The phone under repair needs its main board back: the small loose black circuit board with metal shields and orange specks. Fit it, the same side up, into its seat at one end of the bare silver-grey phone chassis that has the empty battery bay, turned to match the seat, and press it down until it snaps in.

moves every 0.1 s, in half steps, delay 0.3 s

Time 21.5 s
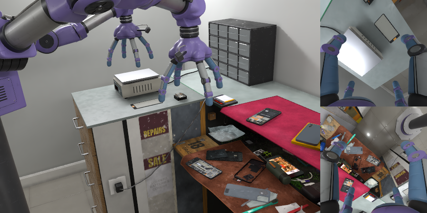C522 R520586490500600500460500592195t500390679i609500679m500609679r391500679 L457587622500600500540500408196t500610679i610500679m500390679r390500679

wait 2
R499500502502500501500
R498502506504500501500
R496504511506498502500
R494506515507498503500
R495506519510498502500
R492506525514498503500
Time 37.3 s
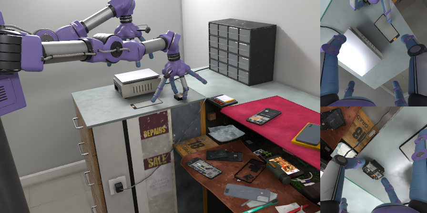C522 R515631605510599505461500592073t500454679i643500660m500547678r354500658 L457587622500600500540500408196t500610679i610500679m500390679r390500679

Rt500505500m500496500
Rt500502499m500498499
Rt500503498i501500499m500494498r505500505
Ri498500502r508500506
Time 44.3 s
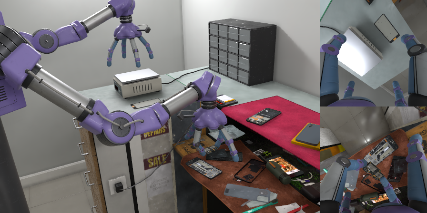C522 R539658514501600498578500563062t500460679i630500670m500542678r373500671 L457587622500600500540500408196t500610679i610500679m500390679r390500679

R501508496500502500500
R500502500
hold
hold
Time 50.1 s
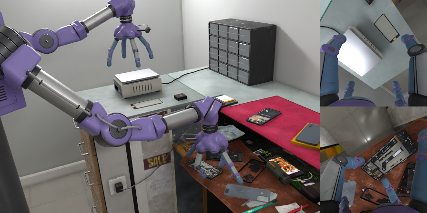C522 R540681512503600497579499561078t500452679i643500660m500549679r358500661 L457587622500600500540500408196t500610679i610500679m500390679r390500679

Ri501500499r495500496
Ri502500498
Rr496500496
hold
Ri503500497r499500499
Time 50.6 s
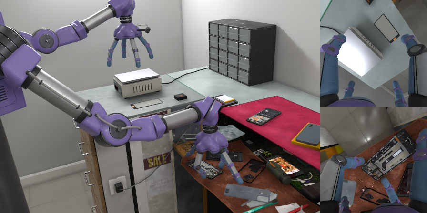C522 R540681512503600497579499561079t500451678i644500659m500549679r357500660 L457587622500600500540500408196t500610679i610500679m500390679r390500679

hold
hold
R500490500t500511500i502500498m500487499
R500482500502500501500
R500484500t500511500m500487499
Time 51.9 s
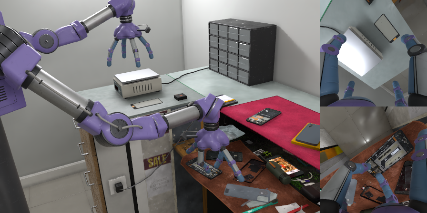C522 R540678512501600500579499561024t500478679i643500661m500521679r354500657 L457587622500600500540500408196t500610679i610500679m500390679r390500679

Rt500516490i499500500m500476484r504500503
Rt500501500i504500496m500498499r497500497
Rt500505498i503500498m500493496r499500499
Rt500501501i495500504m500500501r508500506
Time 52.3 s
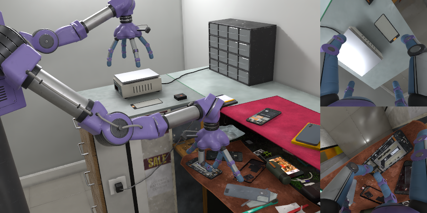C522 R540678512501600500579499561010t500484677i641500662m500514677r357500661 L457587622500600500540500408196t500610679i610500679m500390679r390500679

Rt500496502i506500495m500505503r499500499
Rt500495503i502500498m500507505r503500502
Rt500497502i507500494m500506504r494500495
Rt500505498i501500499m500495497r501500501
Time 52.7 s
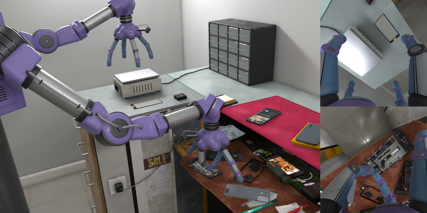C522 R540678512501600500579499561000t500489674i640500663m500506672r358500661 L457587622500600500540500408196t500610679i610500679m500390679r390500679

Rt500498502i505500496m500505503r495500496
hold
Ri503500497m500507504
hold
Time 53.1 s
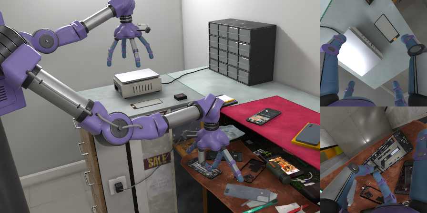C522 R540679512501600500579499561002t500488676i643500661m500509675r358500661 L457587622500600500540500408196t500610679i610500679m500390679r390500679

R500502500i503500497
R500506500
R500508500
R501510498
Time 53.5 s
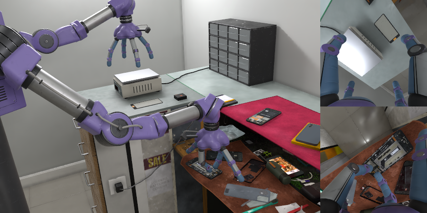C522 R540679512501600500579499561013t500483679i643500660m500516679r354500658 L457587622500600500540500408196t500610679i610500679m500390679r390500679

R499508497
R498506499
hold
R500502500
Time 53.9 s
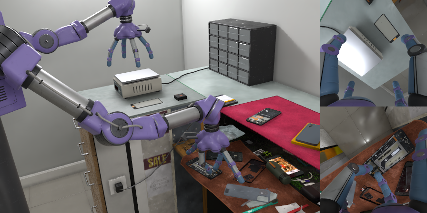C522 R540680512501600500579500561014t500483679i643500660m500516679r354500658 L457587622500600500540500408196t500610679i610500679m500390679r390500679

hold
R500502500
hold
R500504500
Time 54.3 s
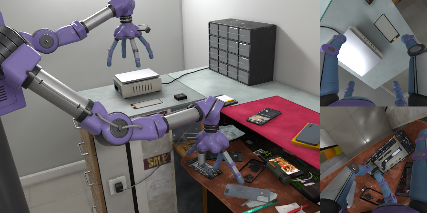C522 R540681512501600500579499561013t500483679i643500660m500516679r354500658 L457587622500600500540500408196t500610679i610500679m500390679r390500679

R500506500m500501500
R500508500
R500510500
hold
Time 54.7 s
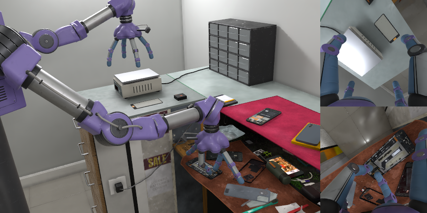C522 R540681512501600500579499561013t500483679i643500660m500516679r354500658 L457587622500600500540500408196t500610679i610500679m500390679r390500679

R498510499
Rm500502501
R498510499
hold
R498512499t500497502
Rm500503502
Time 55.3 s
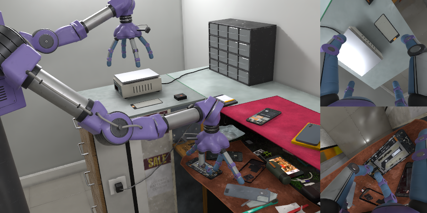C522 R540681512501600500579499561011t500485678i643500660m500516678r354500658 L457587622500600500540500408196t500610679i610500679m500390679r390500679

hold
hold
R498510499t500496502
hold
R498512499m501504502
hold
Rt500495503
Rm501505503
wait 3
R498498499t500495503m500506503
R498496499
R498492499
R498488499t500498500m500500499
Rt500502498m500497498
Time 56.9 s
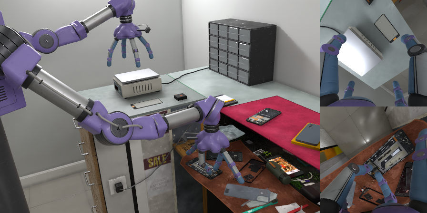C522 R540681512501600500579500561018t500481681i643500660m500519681r354500658 L457587622500600500540500408196t500610679i610500679m500390679r390500679

R500496500t500503498m500496498
Rt500503499
Rt500502499
Rt500495500m500505500
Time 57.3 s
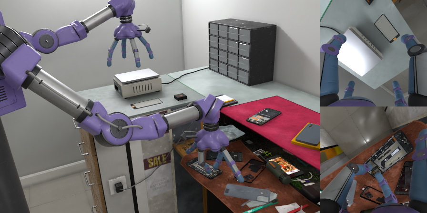C522 R540679512501600499579499561018t500481680i643500660m500519680r354500658 L457587622500600500540500408196t500610679i610500679m500390679r390500679

R500496500t500483500m500518500
R500494500t500472500m500529500
R498492499t500471499m500536500
R498490499t500469500m500538500
R499488497t500463500m500538500
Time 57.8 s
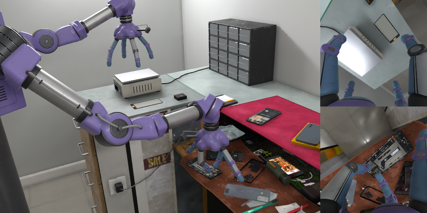C522 R540679512501600500579499561027t500476679i643500660m500523679r354500658 L457587622500600500540500408196t500610679i610500679m500390679r390500679

R498486499t500460500m500538500
R498486499t500461499m500538499
R498486499t500473500m500529499
R497486497
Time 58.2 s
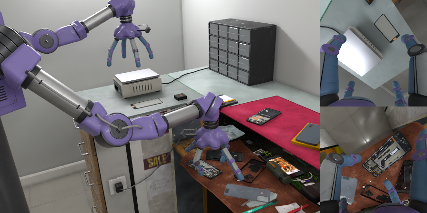C522 R540676512501600499579499561115t500433680i643500660m500568680r354500658 L457587622500600500540500408196t500610679i610500679m500390679r390500679

R497484497t500494499
R497484497
R498484499
R496484499
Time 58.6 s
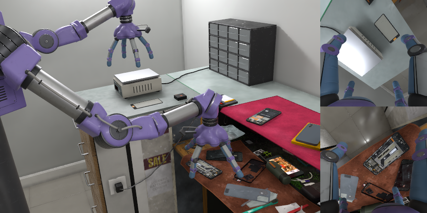C522 R539673512501600500579499561195t500392680i644500660m500608679r354500658 L457587622500600500540500408196t500610679i610500679m500390679r390500679

R496482499
R498482499
R498482499
R496482499
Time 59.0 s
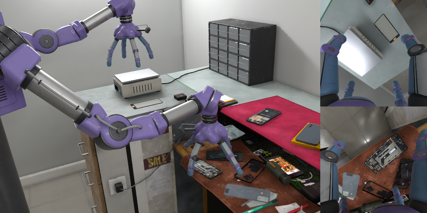C522 R538670511501600500579499561195t500390678i644500660m500609679r354500658 L457587622500600500540500408196t500610679i610500679m500390679r390500679

R496482499
R496482499
R496482499
R496482499
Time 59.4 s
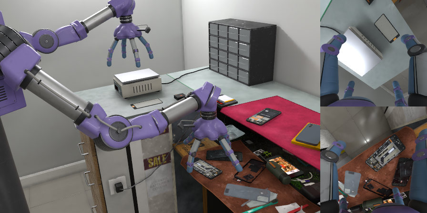C522 R538666511501600500579499561195t500390678i644500660m500609679r354500658 L457587622500600500540500408196t500610679i610500679m500390679r390500679

R496482499
R496482499
R496484499
R498482499
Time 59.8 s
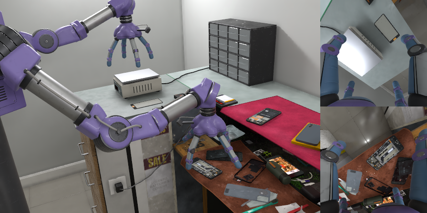C522 R537662511501600500579499561195t500390678i644500660m500609679r354500658 L457587622500600500540500408196t500610679i610500679m500390679r390500679

R499482497
R498484499
R498486499
R496486499
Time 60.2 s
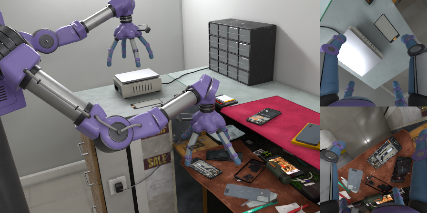C522 R536658510501600500579499561195t500390678i644500660m500609679r354500658 L457587622500600500540500408196t500610679i610500679m500390679r390500679

R498484499
R498486499
R498486499
R496488499
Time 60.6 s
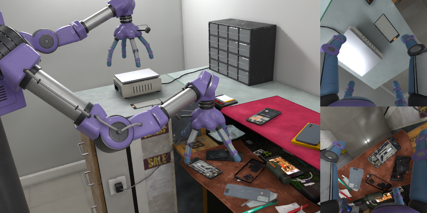C522 R536655510501600500579499561195t500390678i644500660m500609679r354500658 L457587622500600500540500408196t500610679i610500679m500390679r390500679

R498488499
R500490500
R500490500
hold
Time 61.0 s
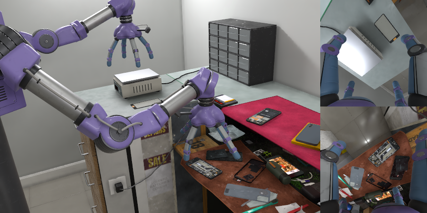C522 R535652510501600500579499561195t500390678i644500660m500609679r354500658 L457587622500600500540500408196t500610679i610500679m500390679r390500679

hold
hold
hold
hold
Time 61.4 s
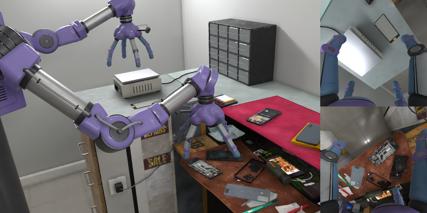C522 R535650510501600500579499561195t500390678i644500660m500609679r354500658 L457587622500600500540500408196t500610679i610500679m500390679r390500679

hold
hold
hold
hold
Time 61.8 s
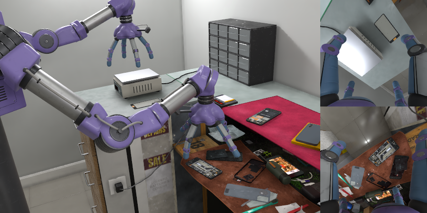C522 R535650510501600500579499561195t500390678i644500660m500609679r354500658 L457587622500600500540500408196t500610679i610500679m500390679r390500679

hold
hold
hold
hold
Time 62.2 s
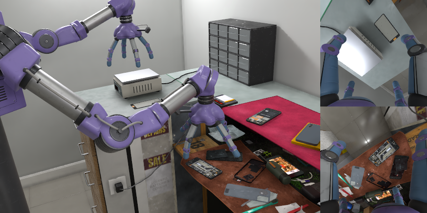C522 R535650510501600500579499561195t500390678i644500660m500609679r354500658 L457587622500600500540500408196t500610679i610500679m500390679r390500679

done
